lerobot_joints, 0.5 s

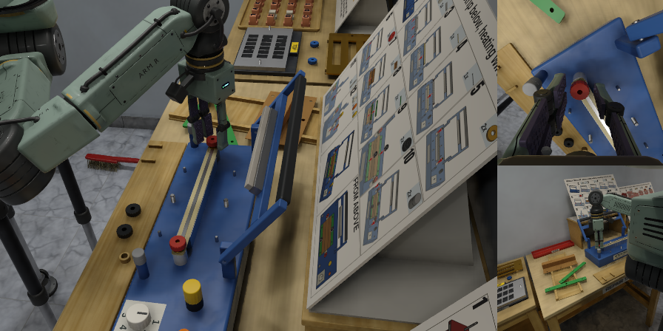R joints 73 88 -66 122 101 -112 -9, 601 -102 116, 0 -1 -100, 86 -51 0, 36. Torso joints 605. Base. Camera 793 -822 660, -13 76 -64, 99 14 -4
{"j1.pos": 72.6, "j2.pos": 87.6, "j3.pos": -65.9, "j4.pos": 121.7, "j5.pos": 100.9, "j6.pos": -112.1, "j7.pos": -8.7, "grip.pos": 30, "t1.pos": 604.6, "forward.pos": 0.0, "left.pos": 0.0, "turn_left.pos": 0.0}

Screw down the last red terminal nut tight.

{"j1.pos": 72.0, "j2.pos": 86.1, "j3.pos": -64.9, "j4.pos": 121.8, "j5.pos": 100.0, "j6.pos": -113.7, "j7.pos": -23.3, "grip.pos": 30, "t1.pos": 604.6, "forward.pos": 0.0, "left.pos": -0.1, "turn_left.pos": 0.0}
